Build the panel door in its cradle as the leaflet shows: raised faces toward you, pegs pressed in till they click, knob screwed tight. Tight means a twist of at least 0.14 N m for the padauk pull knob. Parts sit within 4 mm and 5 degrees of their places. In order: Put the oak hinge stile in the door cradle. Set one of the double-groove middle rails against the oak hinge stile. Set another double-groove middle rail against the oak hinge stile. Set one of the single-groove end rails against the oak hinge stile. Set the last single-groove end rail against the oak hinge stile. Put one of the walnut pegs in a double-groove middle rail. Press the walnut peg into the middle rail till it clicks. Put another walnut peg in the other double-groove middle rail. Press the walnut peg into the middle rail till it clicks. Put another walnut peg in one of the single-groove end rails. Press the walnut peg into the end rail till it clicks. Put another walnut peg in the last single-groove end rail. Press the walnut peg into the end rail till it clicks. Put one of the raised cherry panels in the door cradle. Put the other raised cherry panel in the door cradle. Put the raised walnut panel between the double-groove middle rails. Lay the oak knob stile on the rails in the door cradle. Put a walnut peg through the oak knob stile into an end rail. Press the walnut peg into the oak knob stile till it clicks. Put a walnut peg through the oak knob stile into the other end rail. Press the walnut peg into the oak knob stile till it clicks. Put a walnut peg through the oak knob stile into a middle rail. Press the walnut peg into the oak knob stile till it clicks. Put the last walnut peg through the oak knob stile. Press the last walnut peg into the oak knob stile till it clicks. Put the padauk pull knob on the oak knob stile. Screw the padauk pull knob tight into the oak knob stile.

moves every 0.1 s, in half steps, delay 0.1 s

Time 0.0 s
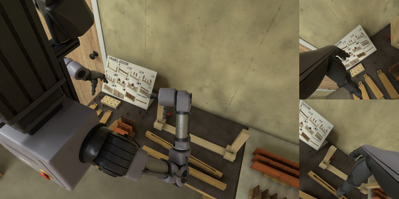C548 R533690410500600500544500590096t515488623i526605624m505606625r484606622l460602603e536697330 L433699455500600500456500410096t515512623i526395624m505394625r484394622l460398603e371706403

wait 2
Rr501490501l500498501
Rr504458494l505476507
Rr505436467l511447495
Rr504447447l512439467
Rr501476456l508460453
Rr500496477l502488464
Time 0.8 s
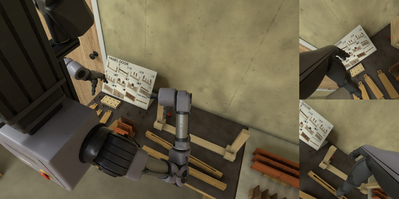C548 R533690410500600500544500590096t515488623i526605624m505606625r489543592l471550599e536697330 L433699455500600500456500410096t515512623i526395624m505394625r484394622l460398603e371706403

Rr500499493l499501484
Rr500500495l500501494
R502502500500502502500 L500500500498498498500
R504504498502506504500 L498500500496494496500
R506506494504510508500 L496498502495486490500
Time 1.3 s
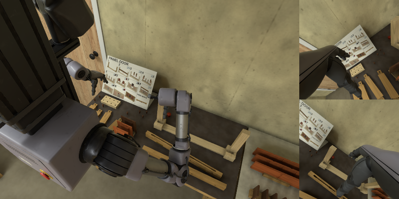C548 R533690410499600500545500589096t515488623i526605624m505606625r489540567l473538560e536696329 L433699454501600499457500410096t515512623i526395624m505394625r484394622l460398603e370705403

R508508492503514512500 L494498502491478483500
R513512491505520518500t500503501i500497501m500496500 L492498504485472477500
R513516491507524522500t500507501i499493501m500493500 L492498504483468475500
R517518487509528525500t500510501i499490501m500490500 L492500504482462473500
R517518487509530525500t500511501i499489500m500489500 L490500501480462473500
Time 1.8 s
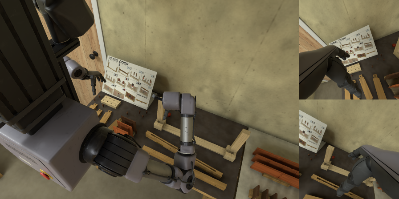C548 R535693408484598507560504580093t515493624i525600626m505601625r489540566l473537560e542693319 L432699455521597490480494402096t515512623i526395624m505394625r484394622l460398603e360701406

R517518487509530525500t500511500i499490500m500489500 L490500501482462473500
R517520487508530527500t500511500i499490500m500489500 L490498503482462473500
R519520485508530527500t500511500i499490500m500489500 L492500502480462473500
R519520485506532526500t500502500i500500499m500499500 L490500501480460473500
R517522485506532526500t500512499i500496499m500495499r500500498l500500498 L490500501479460475500
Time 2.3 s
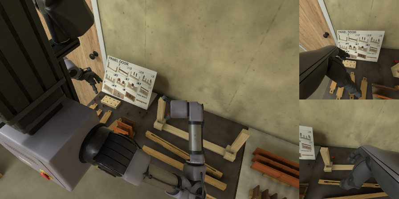C548 R539698405466592520576514563063t515508625i524585626m505586625r489540566l473537560e547687307 L431698455547587485509479403096t515512623i526395624m505394625r484394622l460398603e351698406

R517522485506532526500t500500499i500499500m500498500r500500499l500500499 L492500502479462475500
R517520485506532526500t500503500i500495500m500495500 L492500502477460475500
R515520485506532526500t500509499i499493500m500494499 L492500500477460477500
R515520485506532526500t501523497i499488499m500489498r500500498l500501498 L492500500477460477500
R517520485506534526500t500502500i500498500m500499500r500500501l500500501 L492500498477460477500
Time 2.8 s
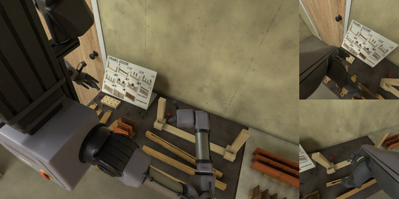C548 R543703401453580538586532539051t515514624i524580625m505580625r489540565l473537559e551679295 L429697456570571491536454419096t515512623i526395624m505394625r484394622l460398603e343693406

R515520487506534526500t500492501i500504500m500504501 L492500498477460477500
R515522485504534526500 L494500500477460477500
R515522485505532524500 L494500500477460479500
R513520487505532524500 L494500498477460479500
R513520485504534526500t500499500 L494500498475458478500
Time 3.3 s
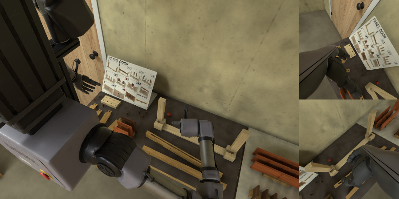C548 R547708398451565558584552514051t515515624i523580625m505580625r489540566l473537560e554670286 L428697456584553508549430448096t515512623i526395624m505394625r484394622l460398603e337690404

R513520485504534526500 L494500498475460478500
R515520485504534526500 L496500498475460480500
R513520487504534526500 L496498498475458480500
R513520487502534526500 L496498498475458480500
R511522487502534526500 L494498498473460480500
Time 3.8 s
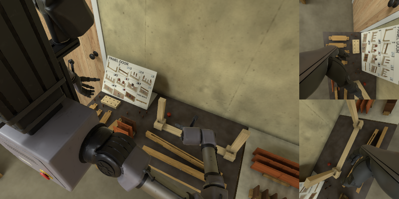C548 R551714395459549577567573489052t515514624i524580625m505581625r489540566l473537560e555663280 L427696456585540534545411491096t515512623i526395624m505394625r484394622l460398603e335689403

R511520487502534526500 L496498498473460480500
R511518487502536526500 L498498498473458482500
R509514488501526518500 L500498498481470487500
R504508494 L500498500490486493500
R500502500500502502500
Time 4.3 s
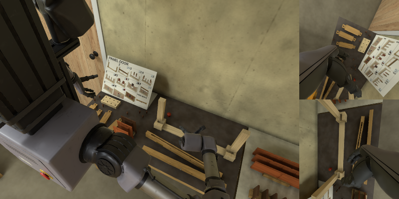C548 R554718392473540588545586475052t515514624i524580625m505581625r489540566l473537560e554662278 L426695456577537552529407523096t515512623i526395624m505394625r484394622l460398603e336690404

hold
hold
R504504496502508506500 L498500500494490498500
R508512492503524516500 L498498498483472491500
R509518488503532524500 L500496498475462484500
